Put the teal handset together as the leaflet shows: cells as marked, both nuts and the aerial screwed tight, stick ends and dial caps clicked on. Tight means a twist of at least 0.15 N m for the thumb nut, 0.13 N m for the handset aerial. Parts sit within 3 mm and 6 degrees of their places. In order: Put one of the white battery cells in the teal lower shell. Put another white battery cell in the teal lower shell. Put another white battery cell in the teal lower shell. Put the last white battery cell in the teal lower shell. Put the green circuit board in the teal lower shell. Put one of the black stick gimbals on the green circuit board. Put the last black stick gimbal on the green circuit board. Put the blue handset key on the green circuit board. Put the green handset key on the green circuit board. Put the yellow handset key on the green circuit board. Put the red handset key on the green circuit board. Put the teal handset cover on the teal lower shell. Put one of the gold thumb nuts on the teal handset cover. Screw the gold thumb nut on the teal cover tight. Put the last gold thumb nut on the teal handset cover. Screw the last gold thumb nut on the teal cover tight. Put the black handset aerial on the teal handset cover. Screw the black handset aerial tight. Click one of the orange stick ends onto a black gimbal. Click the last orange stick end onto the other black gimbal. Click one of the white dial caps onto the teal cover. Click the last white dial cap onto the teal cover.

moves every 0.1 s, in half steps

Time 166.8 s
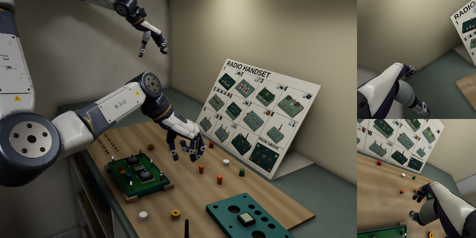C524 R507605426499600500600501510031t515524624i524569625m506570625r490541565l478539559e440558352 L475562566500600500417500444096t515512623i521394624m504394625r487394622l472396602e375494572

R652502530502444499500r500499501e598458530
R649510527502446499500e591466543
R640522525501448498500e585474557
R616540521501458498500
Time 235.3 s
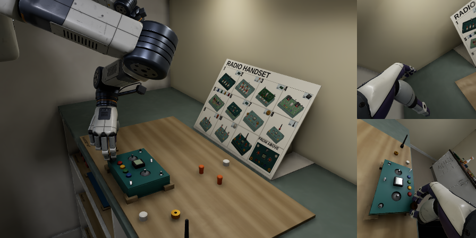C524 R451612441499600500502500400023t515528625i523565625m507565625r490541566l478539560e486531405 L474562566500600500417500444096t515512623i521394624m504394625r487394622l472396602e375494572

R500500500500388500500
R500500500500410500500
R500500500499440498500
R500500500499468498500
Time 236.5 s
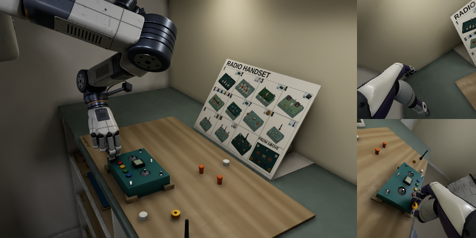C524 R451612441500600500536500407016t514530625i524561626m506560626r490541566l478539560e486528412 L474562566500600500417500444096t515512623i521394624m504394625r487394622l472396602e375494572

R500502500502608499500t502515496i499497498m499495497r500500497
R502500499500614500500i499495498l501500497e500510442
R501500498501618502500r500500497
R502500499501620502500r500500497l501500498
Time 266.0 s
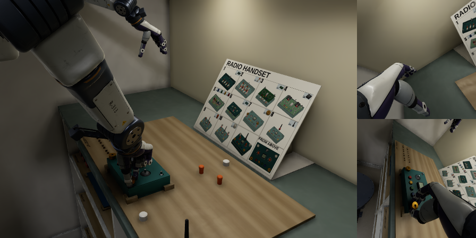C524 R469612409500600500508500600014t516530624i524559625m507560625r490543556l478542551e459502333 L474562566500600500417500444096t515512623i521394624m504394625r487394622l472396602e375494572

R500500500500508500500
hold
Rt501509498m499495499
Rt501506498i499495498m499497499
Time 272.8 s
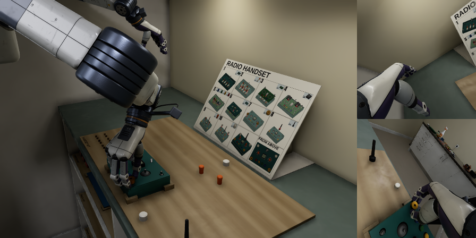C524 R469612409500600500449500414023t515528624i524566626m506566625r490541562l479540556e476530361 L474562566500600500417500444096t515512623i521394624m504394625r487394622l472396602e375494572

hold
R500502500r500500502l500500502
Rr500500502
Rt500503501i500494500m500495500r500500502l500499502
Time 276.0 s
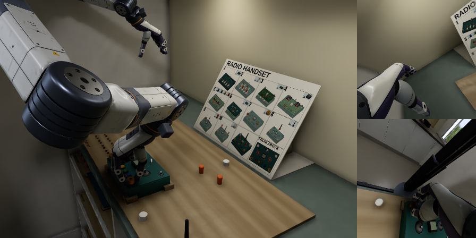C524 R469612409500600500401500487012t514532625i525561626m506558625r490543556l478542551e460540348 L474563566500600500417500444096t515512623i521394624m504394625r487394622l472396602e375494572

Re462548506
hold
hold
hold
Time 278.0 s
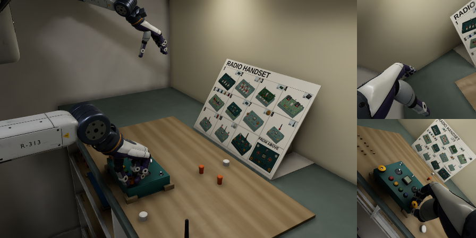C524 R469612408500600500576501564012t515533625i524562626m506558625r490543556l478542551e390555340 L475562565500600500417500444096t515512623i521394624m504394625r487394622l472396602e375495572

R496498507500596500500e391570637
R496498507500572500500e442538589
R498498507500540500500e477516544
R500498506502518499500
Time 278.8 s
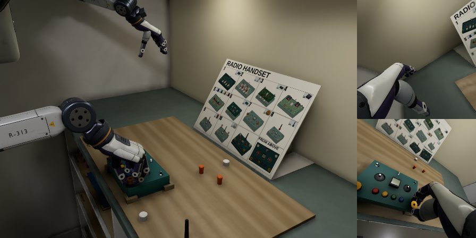C524 R469612408500600500596500526012t516532625i524562626m506558625r490543556l478542551e374565360 L475562566500600500417500444096t515512623i521394624m504394625r487394622l472396602e375494572

R499500511502494499500t500500499i500501500m499500500e513496480
R499500511502488499500t501498499i500503500m500502500e519490465
R499498511502480499500t501497500i500505500m500504500e527482457
R500498506500464500500t501496500i500505500m500507500r500499502l500499501e545468431
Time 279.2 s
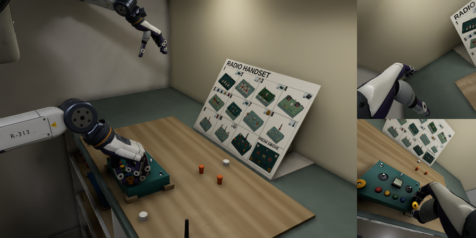C524 R469612409500600500594500535020t516529625i524566626m506562625r490543556l478542551e378563354 L474562566500600500417500444096t515512623i521394624m504394625r487394622l472396602e375494572

R501500504500442500500i500502500m500507500r500496504l501497503
R500500500500416500500t500499500i500499500m500504500r500499505l500499504e609422378
R501500498502398499500m500501500r500499503l500499503e620420393
R501500498502388499500t499501500m500499500r500500506l501499506e623428422
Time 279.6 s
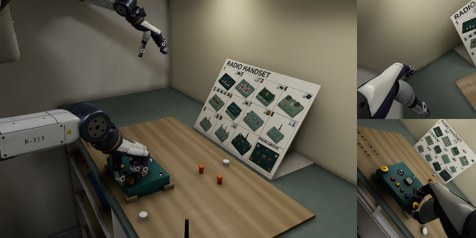C524 R469612409500600499568501573024t516527625i524566626m506567625r490541560l478540554e395551335 L474562566500600500417500444096t515512623i521394624m504394625r487394622l472396602e375494572

R504498501502386499500e645424438
R503496503502384499500r500499504e660420457
R503498503500384500500r500500502
R502500501501382502500e641460508
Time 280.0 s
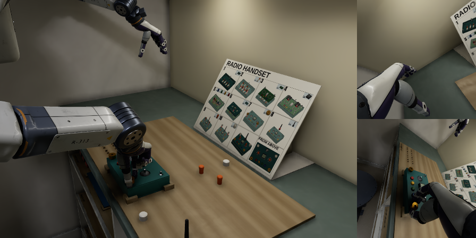C524 R469612410501600499490501599023t515528625i524565626m506566625r490540566l479539559e423537327 L474562566500600500417500444096t515512623i521394624m504394625r487394622l472396602e375494572

R502498501501382502500
R502498501502382501500
R501498502502380499500
R500498500500378500500
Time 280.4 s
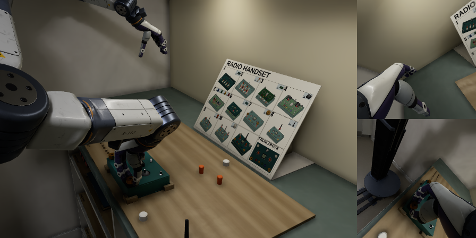C524 R469612409501600500423501564023t515528625i524565626m506566625r490540566l479539559e443537334 L474562566500600500417500444096t515512623i521394624m504394625r487394622l472396602e375494572

R499498502498380501500
R501498502498380501500
R501500502499382502500
R501500502498380501500e555516563
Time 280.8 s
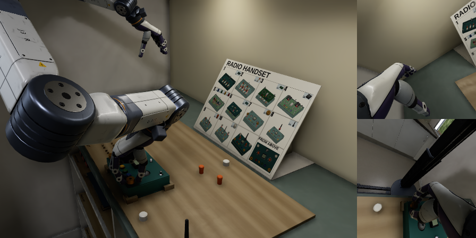C524 R469612409501600500400501502023t515528625i524565626m506566625r490540566l479539559e454544346 L475562566500600500417500444096t515512623i521394624m504394625r487394622l472396602e375494572

R499500504498378501500e568490558
R501498502500390500500e571468546
R502498499498412501500e558466536
R501498498498440501500e538474525
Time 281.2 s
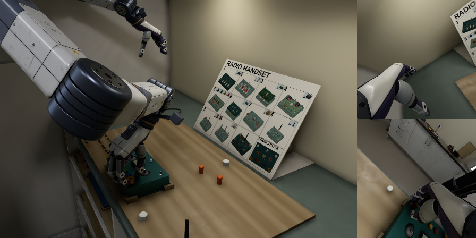C524 R469612409500600500427500432023t515528625i524565626m506566625r490540566l479539559e466540355 L475562566500600500417500444096t515512623i521394624m504394625r487394622l472396602e375495572

R500500500500470500500
R500500500500490500500
hold
hold
R500500500500504500500t500506500i499494500m500495500
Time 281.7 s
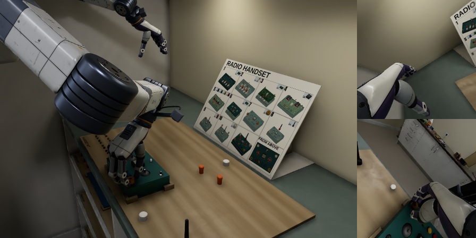C524 R469612409500600500433500426023t515528625i524565626m506566625r490540566l479539559e469538357 L474562566500600500417500444096t515512623i521394624m504394625r487394622l472396602e375494572

R500502500500510500500
R500502500500522500500t500506500i500493500m500495500
R500500500500538500500t500502499i500497499m500499499
R500500500500564500500t501507498i499495498m500497499r500500499
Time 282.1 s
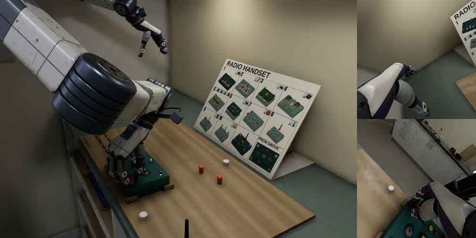C524 R469612409500600500426500432016t515531625i524561627m506562626r490540566l479539559e468538355 L474562566500600500417500444096t515512623i521394624m504394625r487394622l472396602e375494572

R500502500500588500500t502511497i498494498m500496498r500500497l500500498
R500500500502602499500t502511497l501500497
R500500500502606499500t502509498m500497499r500500497
R500500500502606499500t502509497r500500497l501501497
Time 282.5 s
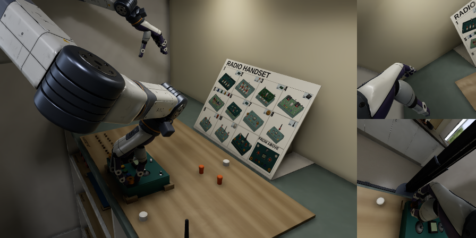C524 R469612409501600500400501492014t514532625i524561626m506561625r490540563l479539557e464533347 L475562566500600500417500444096t515512623i521394624m504394625r487394622l472396602e375494572

R500500500502606501500
R501500502502606501500r500500497l500500498
R501500502500602500500t502511497i499494498r500500497l500500498
R501500502500586500500t502512497m500496499l500500498
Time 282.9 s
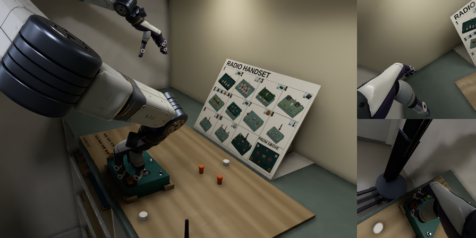C524 R469612409500600499418500557014t515532624i524560626m506561625r491540559l479539554e460522337 L475562566500600500417500444096t515512623i521394624m504394625r487394622l472396602e375494572

R501500502502564499500r499501497l500501498
R501500502502536499500
Rm500497498l500501499
Rt503513496r500501499l500501499
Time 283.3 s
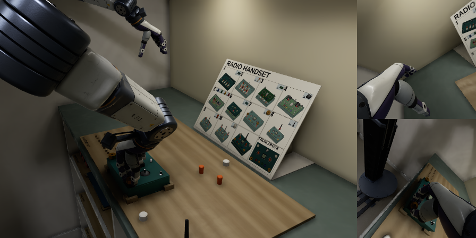C524 R469612409500600500439500579014t514532624i524560626m506561625r490541557l479540552e459515334 L474562566500600500417500444096t515512623i521394624m504394625r487394622l472396602e375494572

hold
Rr500502499l500501499
Rt501506498i499497499m500498499r500501500
R501500502501494498500t500499500i500499500m500499500r500499500l500500501
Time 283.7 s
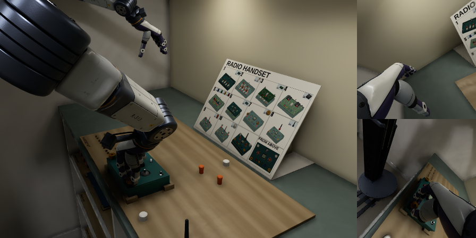C524 R469612409500600500439500579014t514531624i524560626m506561625r490543556l478542551e459515334 L474562566500600500417500444096t515512623i521394624m504394625r487394622l472396602e375494572

R502500501501486498500t500498500i500502500m500502500l500499501
R502500501499478498500t500496500i500504500m500504500
R502500499500464500500i500504500m500504500
R500500500500442500500m500502500
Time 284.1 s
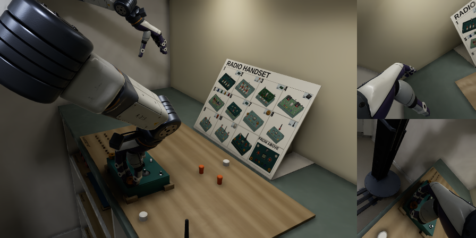C524 R469612409501600501426500567022t514527624i524564626m506565625r490541557l478541552e459518335 L474562566500600500417500444096t515512623i521394624m504394625r487394622l472396602e375494572

R500500500500420500500i500502500r500499502l501500502e516558535
R498500501498404501500t501500500r500501504l501500503
R500500500498396501500t501501500m500501500r500499506l501499503
R500500500498394499500r500499503l501497503
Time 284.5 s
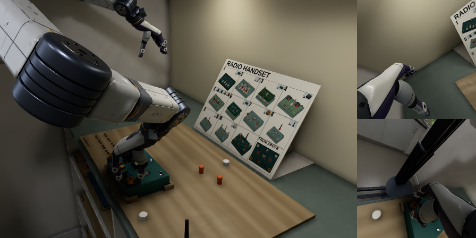C524 R469612409500600501401500512023t515528624i524566626m506565625r490540561l479540555e462529343 L475562566500600500417500444096t515512623i521394624m504394625r487394622l472396602e375494572

R500502500498394499500r500500502l501498503
R498502501498392499500r500500502
R498500501498394501500l500500502
R500500500498394501500r500500502e526520547
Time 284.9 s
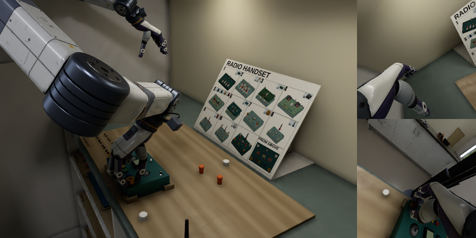C524 R469612409500600501416501446023t515528624i524566626m506566625r490540564l479538558e466537352 L474562566500600500417500444096t515512623i521394624m504394625r487394622l472396602e375494572

R500500500498392499500r500500502l500500501e535496542
R500500500498394499500r500500502l500501501e543478542
R500498500498404499500e544466537
R500500500498424501500l500501501e535470529
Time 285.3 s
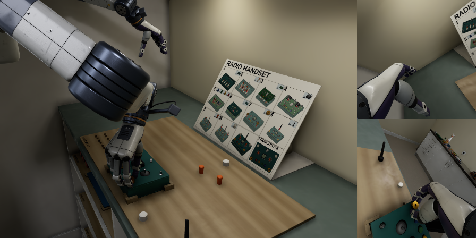C524 R469612409501600500466500406023t515528624i524566626m506566625r490540566l479539559e473535360 L474562566500600500417500444096t515512623i521394624m504394625r487394622l472396602e375494572

R498500501500450500500e524476520
R498500501500476500500
hold
hold
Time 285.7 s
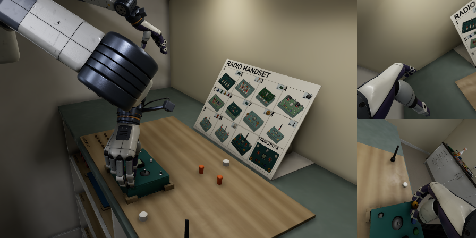C524 R469612409500600500482500402023t515528624i524566626m506566625r490540566l479539560e476531362 L474562566500600500417500444096t515512623i521394624m504394625r487394622l472396602e375494572

R499500498500504500500t500505500i499493499m500496500
R499500496500510500500
R501500498500522500500i500494500m500496501
R500500500500538500500t500499500i500501500m500496500
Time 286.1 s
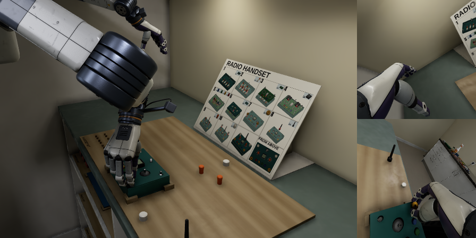C524 R469612409501600500474500404016t515531625i524561626m506562626r490540566l479539560e476531362 L474562566500600500417500444096t515512623i521394624m504394625r487394622l472396602e375494572

R500502500500564500500t500502500i500499500m500499500
R500502500501588502500t501506499i499497499m500498499r500500499l500500499
R502500499501606502500t502511497i499493498m500498498r500500497l500500497
R501500498501610502500t503513496i499493498m500496498l501500497
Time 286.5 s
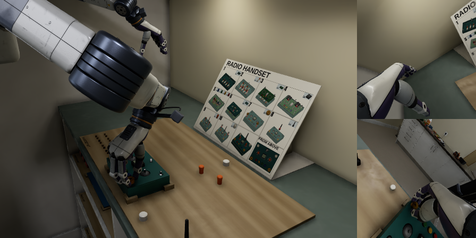C524 R469612409500600500425500434015t514532624i524561626m506562625r490540564l478539558e474530358 L474562566500600500417500444096t515512623i521394624m504394625r487394622l472396602e375494572

R501500498500612500500r500500497
R499500498500610500500i498492497m500495498r500500497l501501498
R499498498500612500500l501500498e474460445
R499498498502612499500r500500497l500500498
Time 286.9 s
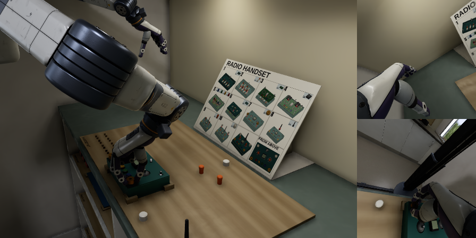C524 R469612409500600499400500491014t514532624i524561625m506561625r490540561l479540555e470526349 L475562566500600500417500444096t515512623i521394624m504394625r487394622l472396602e375494572

R502498499502612499500i499492498r500500497l500500498
R502498499502608499500
R502498499502590499500t504512497r500501498l500501498
R499498498502568499500
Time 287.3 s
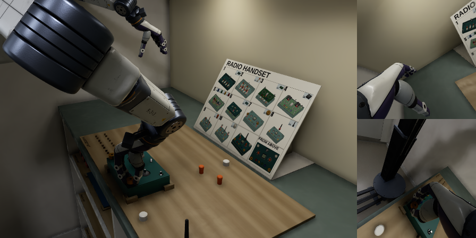C524 R469612409500600500417500556014t514532624i524561626m507561625r491540558l479540553e465516340 L474562566500600500417500444096t515512623i521394624m504394625r487394622l472396602e375494572

R500498500502540499500
Rr499501499l500501499
R500500500t503510497m499497499
Rt503509498i498493498r499501499
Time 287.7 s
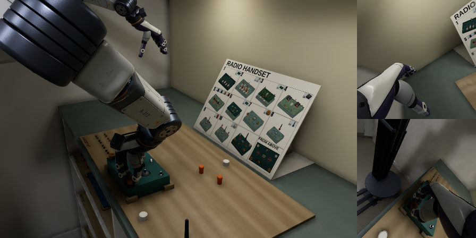C524 R469612409500600500429500570014t515532624i524561626m506561625r490541557l478541552e463513337 L475562566500600500417500444096t515512623i521394624m504394625r487394622l472396602e375494572

Rr500502499
R500500500500498500500t501505499i499496499m500499500r500501500
R500500500498494501500t500501500i501500500m501500500r500499500
R500500500498488501500t500498500i501502500m501502500
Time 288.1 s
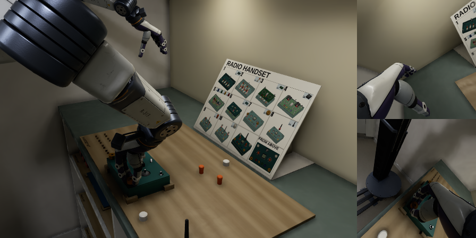C524 R469612409500600500427500568016t515531625i525562626m506561625r490542557l478542551e463514338 L474562566500600500417500444096t515512623i521394624m504394625r487394622l472396602e375494572

R500500500500480500500t500496500i500504500m500505500
R500500500500464500500m500504500
R500500500500442500500i500504500m500502500r500500501l500499501
R498500501500420500500i500502499r500500502l501498503e528538540
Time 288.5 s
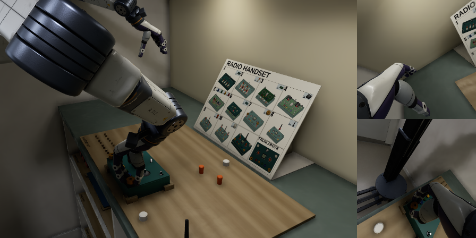C524 R469612409500600500411500545023t515527625i525566626m506565625r490541557l478541552e465517340 L474562566500600500417500444096t515512623i521394624m504394625r487394622l472396602e375494572

R500500500500406500500t500500499i499500499r500499506l501498506
R501500502500400500500r500499504
R501500502498396501500t500501500l500499503
R498500501498394499500m500501500r500500502l500500502
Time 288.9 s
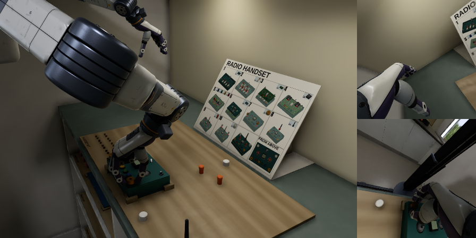C524 R469612409500600501401500490023t515528624i524566625m506565625r490540562l479539557e470525349 L475562566500600500417500444096t515512623i521394624m504394625r487394622l472396602e375494572

R498500501498394499500l500500502
R500500500500396500500r500500502
R500500500500394500500r500500502
R500500500498396501500r500500502e519512536
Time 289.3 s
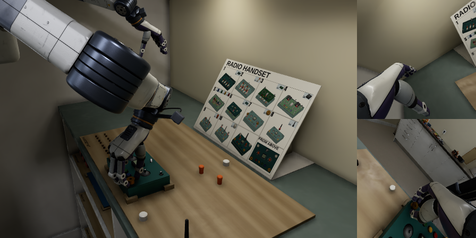C524 R469612409500600501429500429023t515528625i523566625m506566625r490540564l479539559e474530357 L474562566500600500417500444096t515512623i521394624m504394625r487394622l472396602e375494572

R498500501498394499500
R498500501498406499500r500500501e516500527
R498500501499424498500e519486522
R500500500500450500500
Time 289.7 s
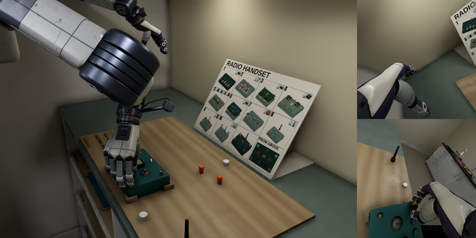C524 R469612409500600500488500401023t515528625i523566625m506566625r490540566l479539559e477530363 L474562566500600500417500444096t515512623i521394624m504394625r487394622l472396602e375494572

R500502500500476500500
hold
R500500500
hold
Rt500505500i500496500m500496500
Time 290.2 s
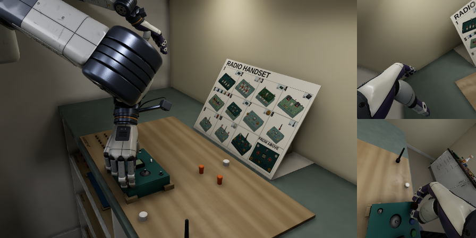C524 R469612409500600500494500400023t515528625i523566625m506566625r490540566l479539559e478529364 L475562566500600500417500444096t515512623i521394624m504394625r487394622l472396602e375494572

R500500500500504500500
R500500500500510500500t500503500i500496500m500496500
R500500500500522500500t500500499i500495500m500495500
R500500500500536500500i500499500
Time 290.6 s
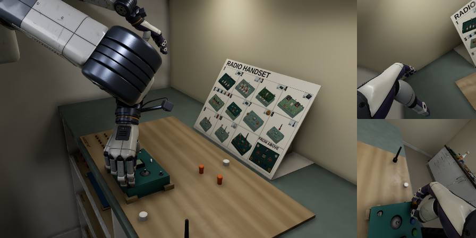C524 R469612409500600500485500401017t514529625i524561626m507561626r490540566l479539559e478529364 L474562566500600500417500444096t515512623i521394624m504394625r487394622l472396602e375494572

R500500500500564500500t501507498m500499499e500492492
R500500500500588500500t502512497i499498499m500498498r500501498l500500498
R502500501500608500500t502515496i499496498m499496497r500500497l501500497
R502500499501618502500t502513497i499495498r500500497
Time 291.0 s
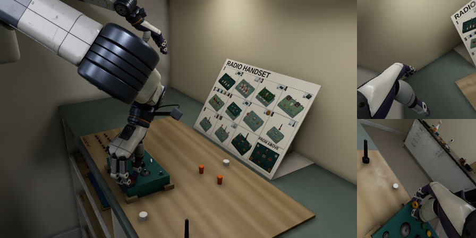C524 R469612409500600499433500425014t514533624i524562625m506561625r490540564l479539557e477528361 L475563566500600500417500444096t515512623i521394624m504394625r487394622l472396602e375495572

R499500498502620501500t502511497r500500497l501501497
R499498496502622499500i499494498r500500497
R499498498500620500500r500500497l500500498
R499498498500620500500r500500497l500500498
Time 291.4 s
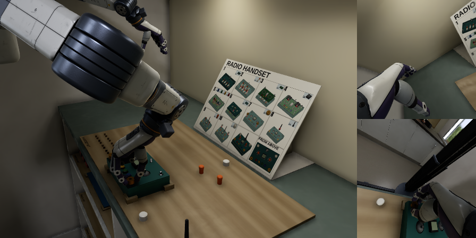C524 R469612409500600499400500495014t514533624i524562625m506561624r490540560l479540554e472524351 L475562566500600500417500444096t515512623i521394624m504394625r487394622l472396602e375495572

R499500498500620500500
R499498498502620499500r500501497l500501498
R500498500502602499500
R500498500502576499500
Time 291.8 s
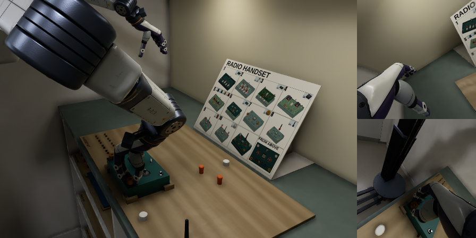C524 R469612409500600499421500562013t514533624i524562625m506561624r490541557l479541552e465515340 L474562566500600500417500444096t515512623i521394624m504394625r487394622l472396602e375495572

R500498500502542499500
Rr499501499l500501499
hold
hold
Rt503507499i499495499m501498500r500502499
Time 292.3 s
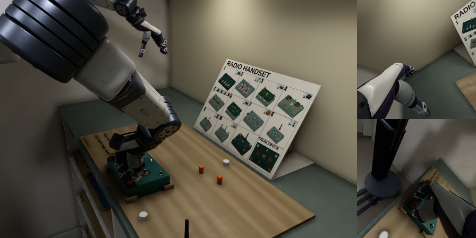C524 R469612409500600500430500571014t514533624i524562625m506561625r490542556l478542551e463512338 L475562566500600500417500444096t515512623i521394624m504394625r487394622l472396602e375495572

Rr500501500
Rm500497499
R498498501
hold
hold
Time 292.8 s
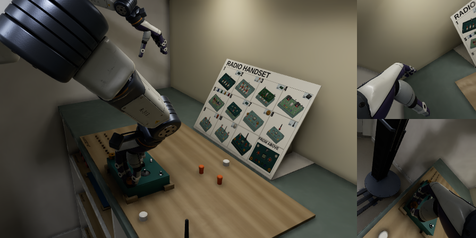C524 R469612409500600500429500571014t515533625i524562625m506561625r490543556l478542551e463512338 L475562566500600500417500444096t515512623i521394624m504394625r487394622l472396602e375495572

R498498501500496500500t502506498m500498499
R498500501500492500500t501503499i500498499m500499499
R498500501500484500500t500499500i500501500m500501500
R498498501500476500500t500497500i500503500m500503500
